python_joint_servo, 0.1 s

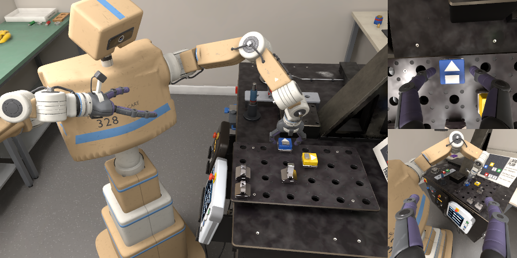R joints 107 42 -65 117 -37 33 -158, 289 -5 1324, -13 92 -37, 99 12 -6, 126, tips 0 -74 146, 0 74 147. L joints -59 144 25 73 -73 33 -15, 374 519 985, -25 19 -95, 62 78 -1, 66, tips 0 42 146, 0 -41 147. Torso joints 535. Base. Camera 1044 -246 1827, -69 38 -62, 51 86 -5
right.servo_j([1.874, 0.738, -1.141, 2.036, -0.648, 0.580, -2.758])
right.gripper.move(0.126)
right.move_thumb(0.000, -0.074, 0.146)
right.move_index(0.000, 0.074, 0.147)
left.servo_j([-1.031, 2.521, 0.433, 1.273, -1.268, 0.582, -0.263])
left.gripper.move(0.066)
left.move_thumb(0.000, 0.042, 0.146)
left.move_index(0.000, -0.041, 0.147)
torso.move(0.535)
base.move(0.000, 0.000, 0.000)

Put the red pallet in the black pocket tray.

left.servo_j([-1.010, 2.527, 0.425, 1.271, -1.283, 0.597, -0.276])
